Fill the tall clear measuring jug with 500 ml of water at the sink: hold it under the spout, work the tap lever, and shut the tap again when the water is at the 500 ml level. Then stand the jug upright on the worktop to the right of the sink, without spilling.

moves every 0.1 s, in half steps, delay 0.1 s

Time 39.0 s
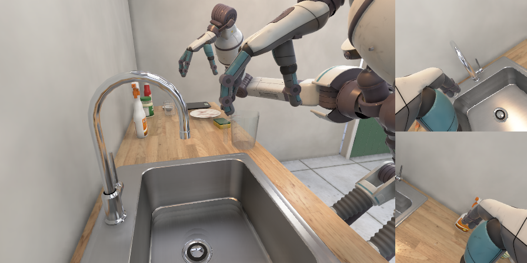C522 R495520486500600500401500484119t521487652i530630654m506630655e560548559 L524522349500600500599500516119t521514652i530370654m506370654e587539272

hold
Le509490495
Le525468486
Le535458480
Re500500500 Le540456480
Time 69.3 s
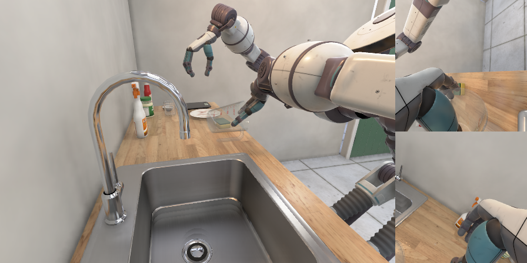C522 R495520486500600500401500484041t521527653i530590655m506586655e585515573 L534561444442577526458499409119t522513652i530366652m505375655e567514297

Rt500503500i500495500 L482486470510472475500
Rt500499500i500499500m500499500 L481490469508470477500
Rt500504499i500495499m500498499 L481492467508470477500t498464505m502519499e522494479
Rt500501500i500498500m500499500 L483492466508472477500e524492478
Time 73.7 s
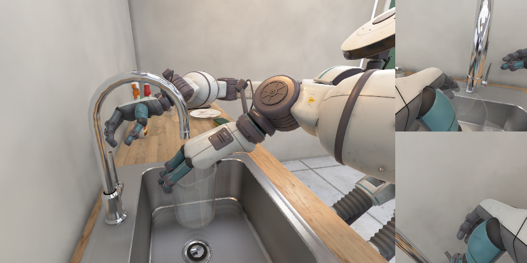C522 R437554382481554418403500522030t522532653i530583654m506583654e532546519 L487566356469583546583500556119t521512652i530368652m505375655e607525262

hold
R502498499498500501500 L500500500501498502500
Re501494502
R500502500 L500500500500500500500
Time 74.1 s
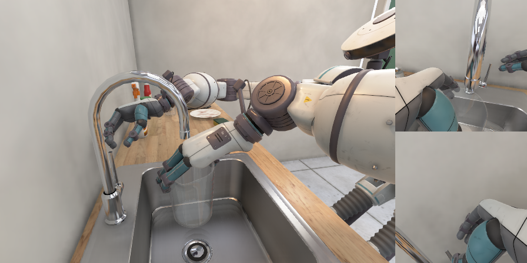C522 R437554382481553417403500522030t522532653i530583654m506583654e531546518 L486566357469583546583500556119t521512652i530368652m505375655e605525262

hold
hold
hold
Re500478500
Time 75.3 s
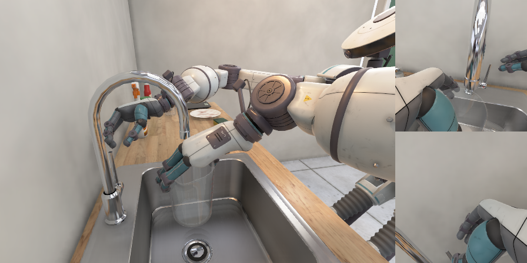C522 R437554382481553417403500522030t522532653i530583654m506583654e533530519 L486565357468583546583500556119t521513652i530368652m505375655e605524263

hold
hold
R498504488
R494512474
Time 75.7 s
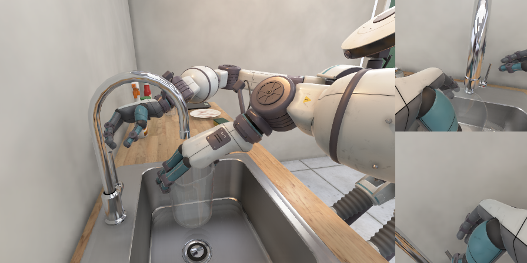C522 R437555381481553417403500522030t522532653i530583654m506583654e533530519 L486566357469583546583500556119t521513652i529368652m505375655e605524263

R490524457
R487532449
R489528455
R492518469501502502500
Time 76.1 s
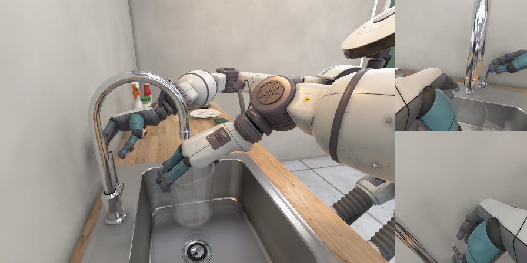C522 R435560373481553417402500522030t522532653i530583654m506583654e530533512 L486566357469583546583500556119t521513652i529368652m505375655e605524263

R498508484
hold
R500498500500500500500
hold
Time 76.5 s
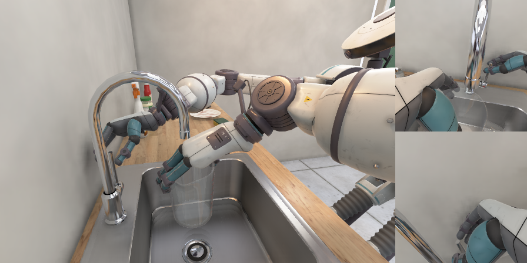C522 R434561369480553418403499523030t522532653i530583654m506583654e528535508 L486566357468583546583500556119t521513652i529368652m505375655e605524262

hold
R517504500499500503500
R534510500500500504500
R551516504498500511500e507528529
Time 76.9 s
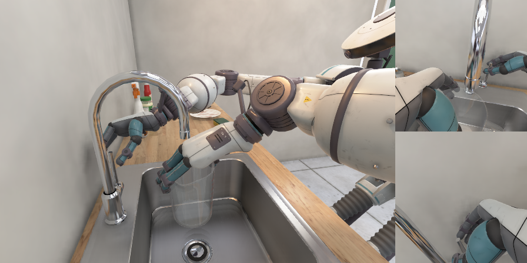C522 R436562369480553418403499523030t522532653i530583654m506583654e528535509 L486566357469583546583500556119t521513652i529368652m505375655e605524262

R562520506496500519500e511540539
R566530509495498521500m500499500e511560541
R560532507495498521500i500495499e511566534
R542528503497498514500i500494499m500496499
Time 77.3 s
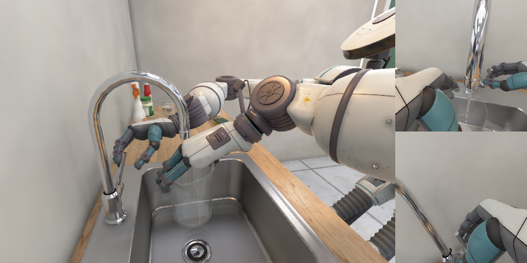C522 R447566371473548417404486523034t522532653i530587655m506587655e530543516 L486566357469583546583500556119t521513652i529368652m505375655e605525262

R522516500i500494499m500494498
R500506504498498501500m500493498
R489500511498498501500i500495499m500492498 Lt498469505i498520505m503522500
R484498515m500493498
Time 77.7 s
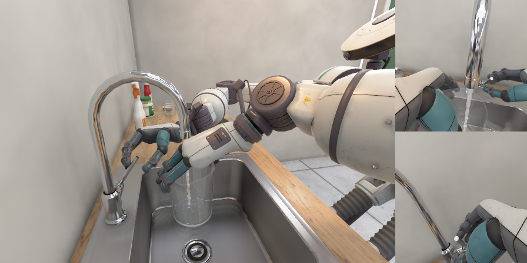C522 R450568372471546416405481523031t522532653i530583654m506584655e531550519 L486566357469583546583500556119t521513652i529368652m505375655e605525262

R484496515501500502500m500498500
R489496511i500502501m500502501
R495498504500500500500i500503501m500503501
hold
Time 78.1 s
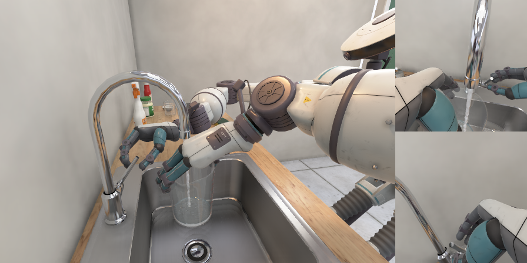C522 R447568375471546416405481523028t522532653i530581654m506581654e532550520 L486566357469583546583500556119t521513652i530368652m506375655e605525262

hold
hold
hold
hold
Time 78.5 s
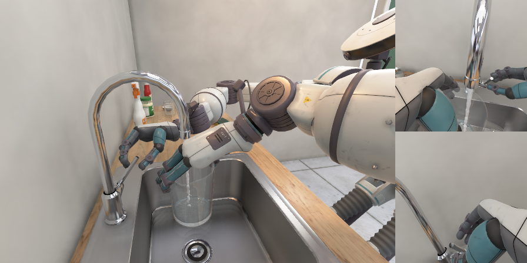C522 R447568375471545416405481523030t522532653i530583655m506583655e532550520 L486566357469583546583500556119t520513652i530368652m506375655e605525262

hold
hold
hold
hold
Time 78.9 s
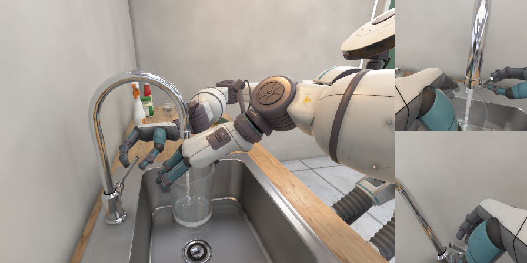C522 R447568375471545416405481523030t522532653i530583655m506583655e532550520 L486566357469583546583500556119t520513652i530368652m506375655e605525262

hold
Lt500469505m502522500
hold
hold
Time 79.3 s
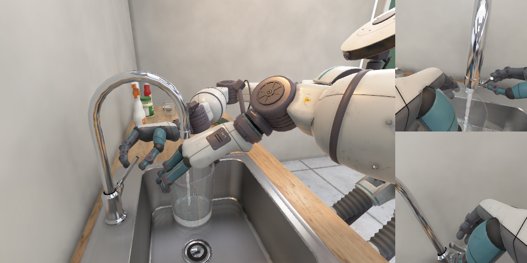C522 R447568375471545416405481523030t522532653i530583655m506583655e532550520 L486566357469583546583500556119t521513652i530368652m506375655e605525262

hold
hold
hold
hold
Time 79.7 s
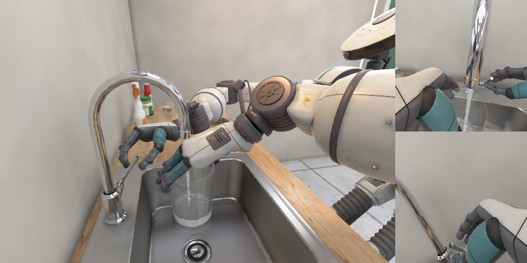C522 R447568375471545416405481523030t522532653i530583655m506583655e532550520 L486566357469583546583500556119t521513652i530368652m506375655e605525262

hold
hold
hold
hold
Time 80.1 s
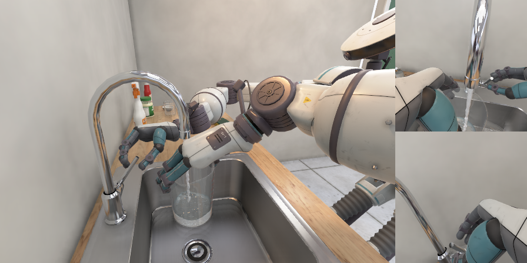C522 R447568375471545416405481523030t522532653i530583655m506583655e532550520 L486566357469583546583500556119t521513652i530368652m506375655e605525262

hold
hold
hold
hold
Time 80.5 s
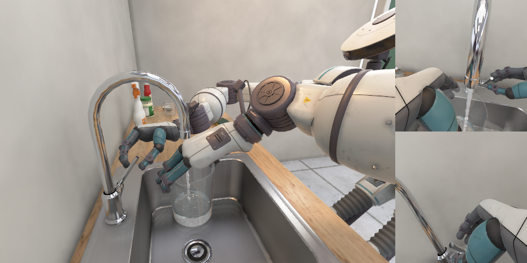C522 R447568375471545416405481523030t522532653i530583655m506583655e532550520 L486566357469583546583500556119t521513652i530368652m506375655e605525262

hold
Lt501469505i497520505
hold
hold
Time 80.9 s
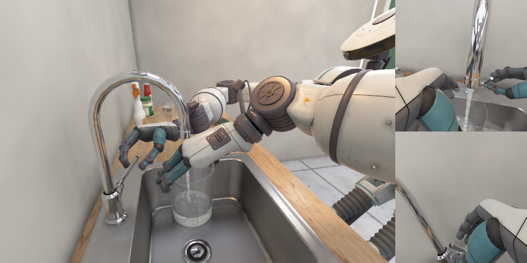C522 R447568375471545416405481523030t522532653i530583655m506583655e532550520 L486566357469583546583500556119t521513652i530368652m506375655e605525262

hold
hold
hold
hold
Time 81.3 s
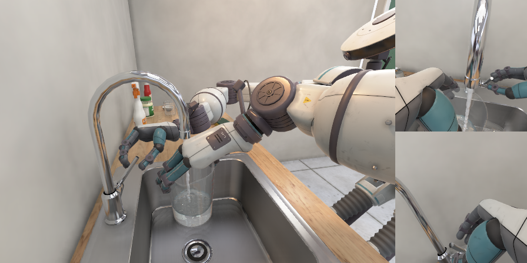C522 R447568375471545416405481523030t522532653i530583655m506583655e532550520 L486566357469583546583500556119t521513652i529368652m506376655e605525262

hold
hold
hold
hold
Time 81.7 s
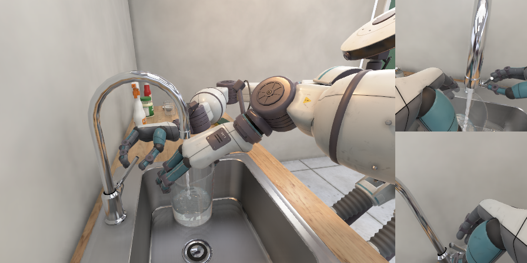C522 R447568375471545416405481523030t522532653i530583655m506583655e532550520 L486566357469583546583500556119t521513652i529368652m506376655e605525262

hold
hold
hold
hold
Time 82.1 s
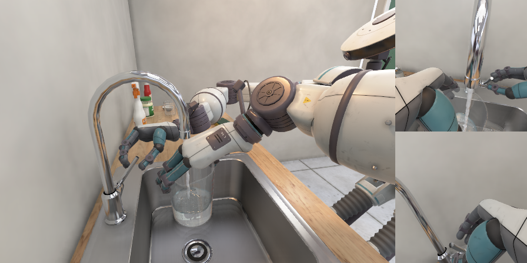C522 R447568375471545416405481523030t522532653i530583655m506583655e532550520 L486566357469583546583500556119t521513652i529368652m506376655e605525262

hold
hold
hold
Lt499470505i498520505m502522500
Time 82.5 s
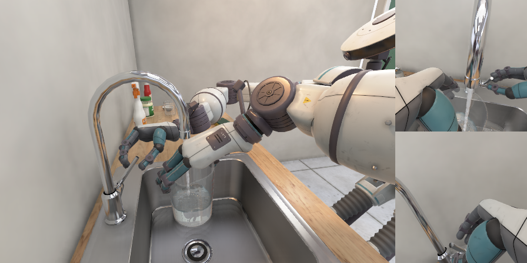C522 R447568375471545416405481523030t522532653i530583655m506583655e532550520 L486566357469583546583500556119t521513652i529368652m506376655e605525262

hold
hold
hold
hold
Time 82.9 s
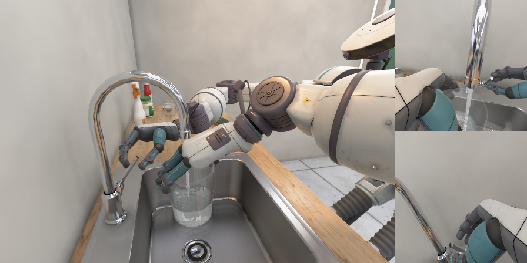C522 R447568375471545416405481523030t522532653i530583655m506583655e532550520 L486566357469583546583500556119t521513652i529368652m505376656e605525262

hold
hold
hold
hold
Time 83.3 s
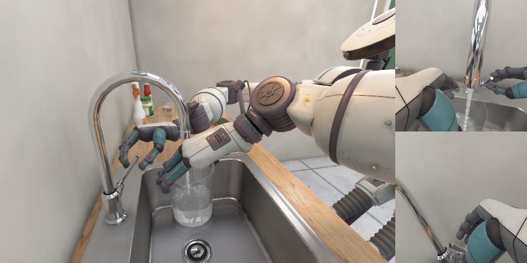C522 R447568375471545416405481523030t522532653i530583655m506583655e532550520 L486566357469583546583500556119t521513652i529368652m505376656e605525262

hold
hold
hold
hold
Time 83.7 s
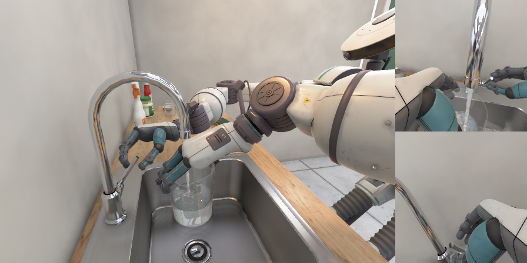C522 R447568375471545416405481523030t522532653i530583655m506583655e532550520 L486566357469583546583500556119t521513652i529368652m505376656e605525262

hold
hold
R500498500
R495490498501500497500
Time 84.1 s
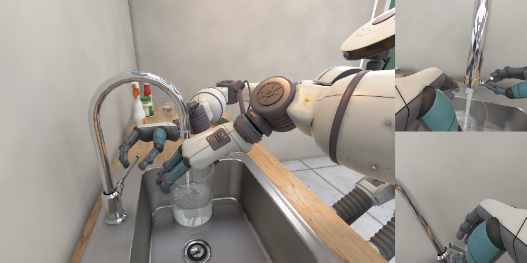C522 R447568375471545416405481523030t522532653i530583655m506583655e532550520 L486566357469583546583500556119t521513652i529368652m505376656e605525262

R485480495502500493500
R467472493503500486500
R452472493504500481500
R441472491503500480500t502505500e489430459
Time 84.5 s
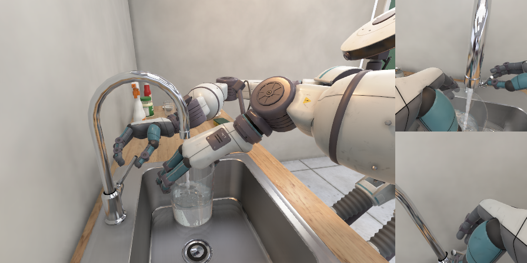C522 R443564374474548416403487522034t519528653i530583655m506583655e531545518 L486566357468583546583500556119t521513652i529368652m505376656e605525262

R439480491503500480500t502506500
R446486493503502486500t502508500
R459496494503502492500t503509499
R478498498t503510499
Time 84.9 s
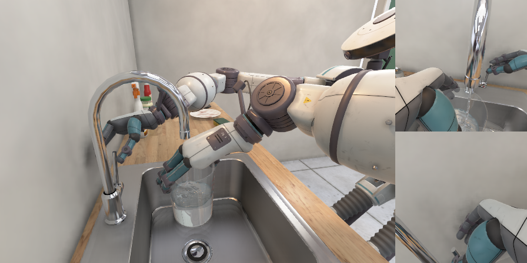C522 R432561372481553417402499522034t520528654i530583655m506583655e529533510 L486566357468583546583500556119t521513652i529368652m505376656e605525263

R489500500t503509499
Rt504512498
Rt504514498
Rt504515498
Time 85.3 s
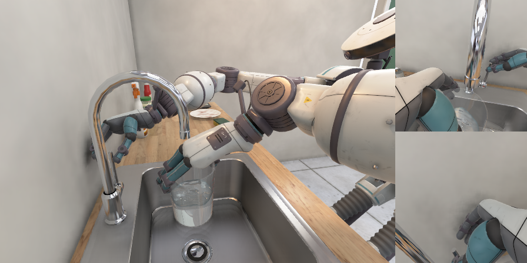C522 R431560372481553417402499522035t520527654i530583655m506583655e528532508 L486566357468583546583500556119t521513652i529368652m505376656e605525262

Rt505516497
Rt505517497
R497504499499502498500t505517497 L506496500
R501504497499504498500t506518496 L516494498
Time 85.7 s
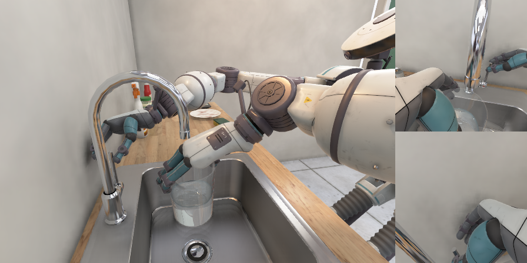C522 R431560372481553417402499522034t520528654i530583655m506583655e528532508 L486566357468583546583500556119t521513652i529368652m505376656e605525262

R507502502t506518496 L532492499
R512496510 L546488502
R516480530t505515497 L557482510e528496489
R520466552t503512497 L566478522e527486492
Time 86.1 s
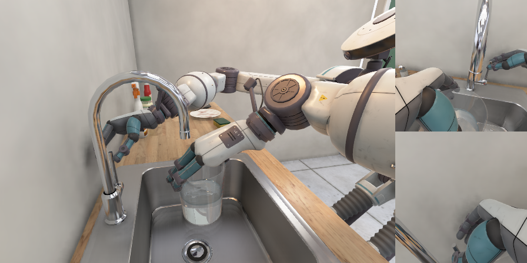C522 R434561373481553418403500523024t524538652i530583655m506583655e529533510 L494565357468583546583501556119t521513652i529368652m505376656e609526260

R521454571t501505499 L567478541e511484500
R523448581t497491502 L564478555e496482506
R524444589501500497500t496487503 L550478569e474476516
R528450594501502497500 L537478580e454466531
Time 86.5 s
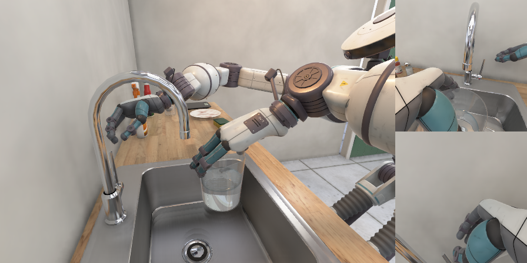C522 R437552385480553418403500524017t525545651i530583655m506583655e534528522 L505561364468583546583501556119t521513652i529368652m505376656e612523260

R530456600502504499500t498493501e551476581 L522480590e435464542
R534462605502506499500e555480582 L511482594e426460552
R538464605502508499500e559486582 L501488596e420462559
R540468605501510497500e562492579 L492490597e416464567
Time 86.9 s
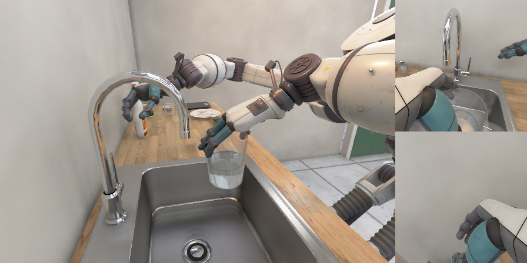C522 R444542408477554419404500528029t522533653i530583655m506583655e545523539 L511557384468583546583501556119t521513652i529368652m505376656e600516267

R542468604502510499500e566496577 L486492598e417466573
R541472606504510499500e567500575 L482492597e419470578
R542468608504510499500e570502571 L482492599e422472581
R541466606501510497500e571504567 L482494599e426474586
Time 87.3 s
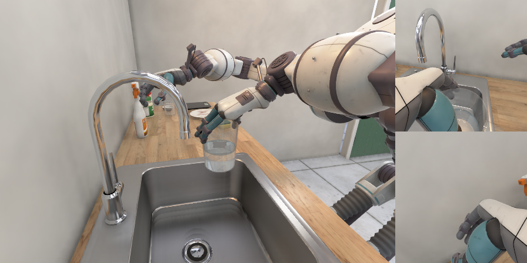C522 R453536430470555422406500535030t522533653i530583655m506583655e558522555 L508556404469583546583500556119t521513652i529368652m505376656e583509282

R541466606501510497500e574506564 L482494597e431478589
R541468606502510499500e574510559 L482494597e436484589
R541468606504510499500 L482494597e442484589
R543466606504510499500e571526550 L482494597e447484591
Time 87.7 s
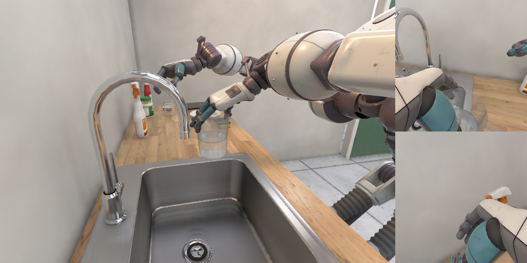C522 R461529453465555425410500543030t522533653i530583655m506583655e574524568 L504556425469583546583500556119t521513652i529368652m505376656e568505301

R543466606502510499500e567536547 L482494597e452484593
R540470605502510499500 L484494598e455490594
R535470596502508499500 L484498598e459492595
R531474580501506497500 L485504594e463498593
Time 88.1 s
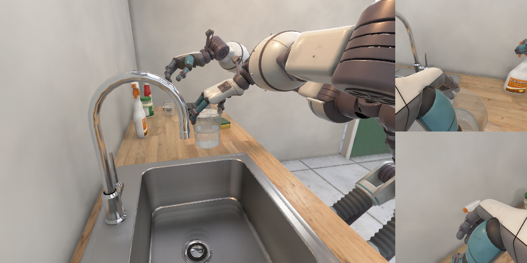C522 R469522475459557428413500549030t522533653i530583655m506583655e589530578 L500556446469583546583500556119t521513652i529368652m505376656e558502321

R522482556502506499500e532522518 L486510585e468504585
R514490535502504499500 L488516575e474508577
R506496515 L489522560e479510564
L492522546e484512547
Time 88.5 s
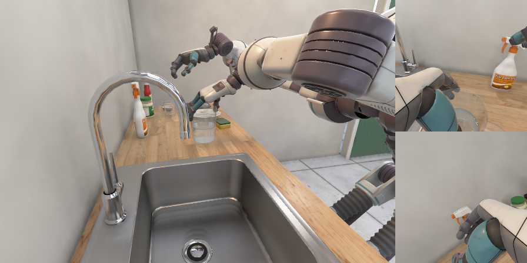C522 R473519486457558430415500552030t522533653i530583655m506583655e597534583 L497559463469583546583500556119t521513652i529368652m505376656e551503339

R501498497 L496520529e488514530
L499516515e493510520
L500512504e497506508
L501506502e499502503
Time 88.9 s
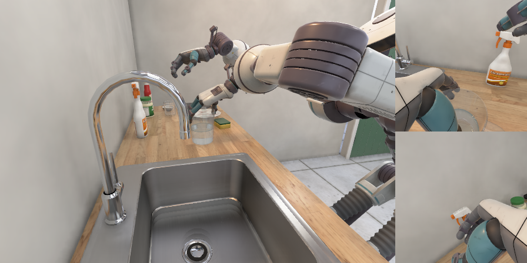C522 R473519486457558430415500552030t522533653i530583655m506583655e597534583 L496564469469583546583500556119t521513652i529368652m505376656e548506347

L502504499e500500500
hold
L499504498501500497500
R498502501
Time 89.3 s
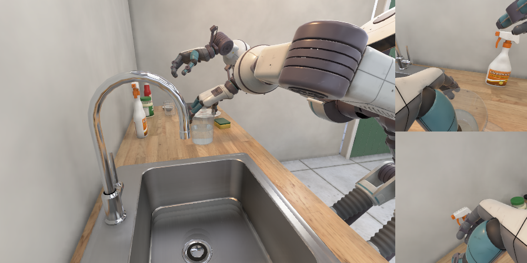C522 R474519486457558430415500552030t522533653i530583655m506583655e597534583 L496564470468583546583501556119t521513652i530368652m506376656e548505347

hold
hold
L500498500500500500500
hold
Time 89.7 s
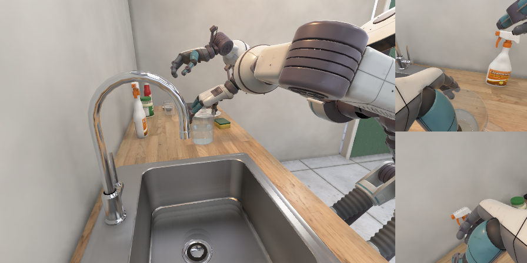C522 R473519486457558430415500552030t522533653i530583655m506583655e597534583 L496564469468583546583501556119t521513652i530368652m506376656e548505347

hold
hold
hold
L502496499500500500500
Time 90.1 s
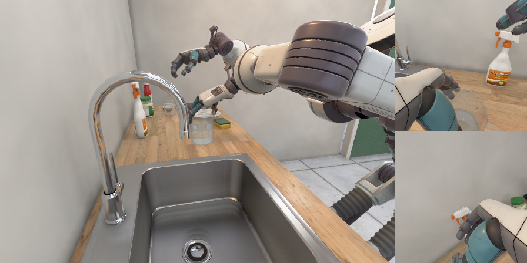C522 R473519486457558430415500552030t522533653i530583655m506583655e597534583 L496564469468583545583501556119t521513652i530368652m506376656e548505347

hold
hold
hold
L500500500t499477505i498514504m501516500
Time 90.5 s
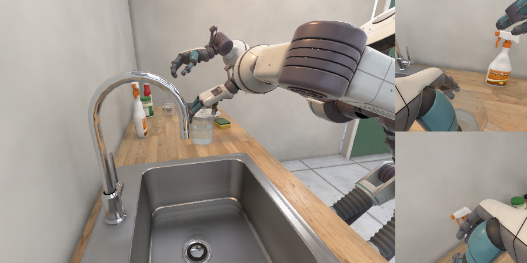C522 R473519486458558430415500552030t522533653i530583655m506583655e597534583 L496564469468583545583501556119t521513652i530368652m506376656e548505348

Lt500493502i499505501m500505500
Lt500499500i499500500m500499500
Lt500498500i500499500
Lt500499500i500499500
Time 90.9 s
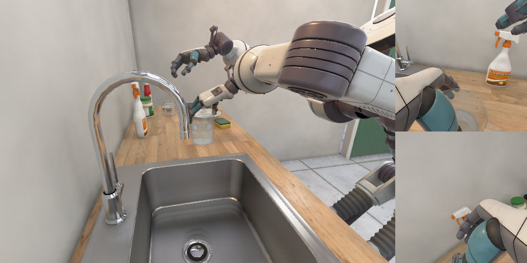C522 R473519486457558430415500552030t522533653i530583655m506583655e597534583 L496564470468583545583502556119t521516651i530367652m505375656e548505348

Li500500499m501499500
Lt500502499i500498498m500497500
Lt501505496i500493495m500490496
Lt500512493i500490494m500486493
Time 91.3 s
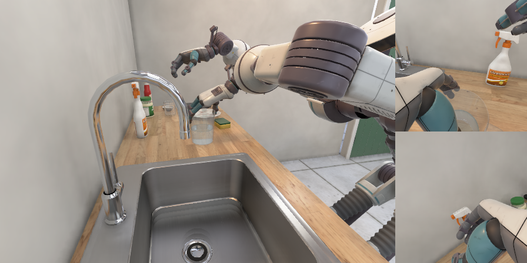C522 R473519486457558430415500552030t522533653i530583655m506583655e597534583 L496564469468583545583501556119t521517650i530365650m506373656e548505348

Lt506513492i500489492m500485490
Lt501508495i500493495m500489492
Lt501503498i500497498m500494496
Lt499500500i500500501
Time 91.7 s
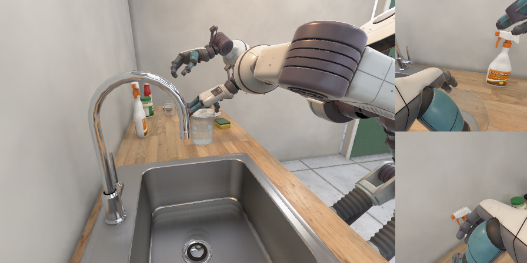C522 R473519486457558430415500552030t522533653i530583655m506583655e597534583 L496564469468583545583501556119t524530643i530354642m505356645e548505347

Lm500499500
Lt498499499i500501501
Lt498500499
hold
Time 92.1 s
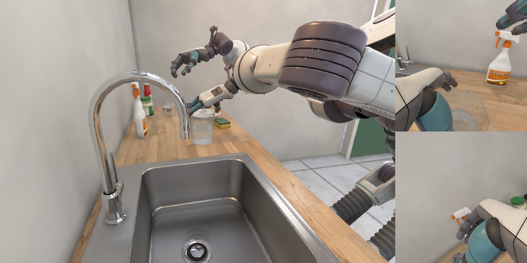C522 R473519486457558430415500552030t522533653i530583655m506583655e597534583 L496564469468583545583501556119t522529643i530355644m505355645e548505347

L501496497502500499500
L505490492
L512474480
L517454472e516474470
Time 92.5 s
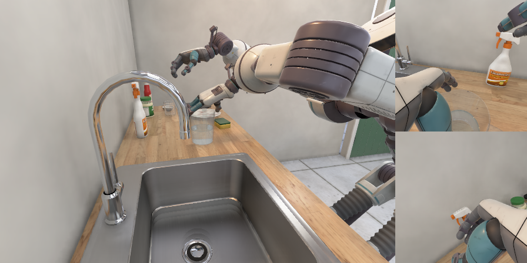C522 R473519486458558430415500552030t522533653i530583655m506583655e597534583 L497563468468583546583501556119t521529642i530355644m505355645e548505346

L524434463e525460460
L529424459e530458454
L530422456499500498500e531460454
L527426459e531464458
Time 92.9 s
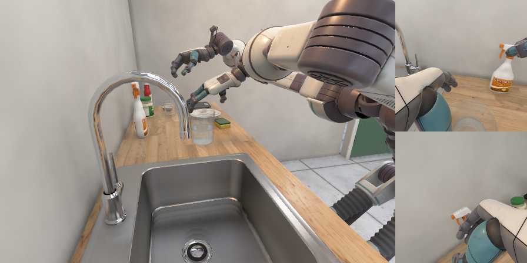C522 R473519486457558430415500552030t522533653i530583655m506583655e597534583 L502549461468583546583501556119t521529642i530355644m505355645e553498338

L521442471e525472469
L514462482e517482476
L505484492
hold
